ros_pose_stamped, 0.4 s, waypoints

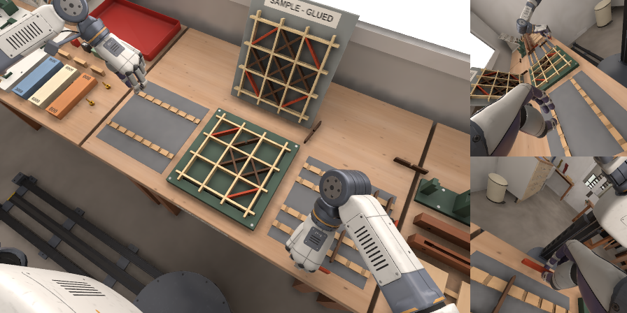R 394 -266 41, -8 -1 -100, -100 5 8, 0, tips 15 39 124, 16 55 126, 7 43 66, -9 40 59, -21 39 54. L 550 348 138, 0 0 -100, -2 100 0, 17, tips 15 -31 124, 24 -62 125, 6 -62 125, -10 -40 66, -21 -39 59. Camera 262 -196 740, 36 27 -89, 52 -85 -5
right_pose: {position: {x: 0.3944, y: -0.2656, z: 0.0406}, orientation: {x: 0.690, y: -0.723, z: -0.024, w: 0.030}}
right_gripper: {position: 0.0000}
right_thumb: {thumb_x: 0.0149, thumb_y: 0.0385, thumb_z: 0.1242}
right_index: {index_x: 0.0162, index_y: 0.0546, index_z: 0.1255}
right_middle: {middle_x: 0.0065, middle_y: 0.0434, middle_z: 0.0664}
right_ring: {ring_x: -0.0093, ring_y: 0.0400, ring_z: 0.0590}
right_little: {little_x: -0.0205, little_y: 0.0385, little_z: 0.0540}
left_pose: {position: {x: 0.5502, y: 0.3484, z: 0.1385}, orientation: {x: 0.008, y: -1.000, z: 0.002, w: 0.000}}
left_gripper: {position: 0.0165}
left_thumb: {thumb_x: 0.0149, thumb_y: -0.0308, thumb_z: 0.1243}
left_index: {index_x: 0.0238, index_y: -0.0622, index_z: 0.1252}
left_middle: {middle_x: 0.0065, middle_y: -0.0624, middle_z: 0.1247}
left_ring: {ring_x: -0.0100, ring_y: -0.0399, ring_z: 0.0664}
left_little: {little_x: -0.0215, little_y: -0.0392, little_z: 0.0594}

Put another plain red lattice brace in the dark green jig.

right_pose: {position: {x: 0.4093, y: -0.1914, z: 0.0728}, orientation: {x: 0.630, y: -0.776, z: -0.026, w: 0.027}}
right_thumb: {thumb_x: 0.0168, thumb_y: 0.0484, thumb_z: 0.1202}
right_index: {index_x: 0.0183, index_y: 0.0447, index_z: 0.1215}
right_middle: {middle_x: 0.0064, middle_y: 0.0433, middle_z: 0.0667}
right_ring: {ring_x: -0.0095, ring_y: 0.0402, ring_z: 0.0586}
right_little: {little_x: -0.0204, little_y: 0.0389, little_z: 0.0539}
left_pose: {position: {x: 0.5500, y: 0.3487, z: 0.1381}, orientation: {x: 0.008, y: -1.000, z: 0.002, w: 0.001}}
left_gripper: {position: 0.0167}
left_thumb: {thumb_x: 0.0148, thumb_y: -0.0300, thumb_z: 0.1236}
left_index: {index_x: 0.0239, index_y: -0.0626, index_z: 0.1254}
left_middle: {middle_x: 0.0065, middle_y: -0.0623, middle_z: 0.1248}
left_little: {little_x: -0.0211, little_y: -0.0391, little_z: 0.0590}
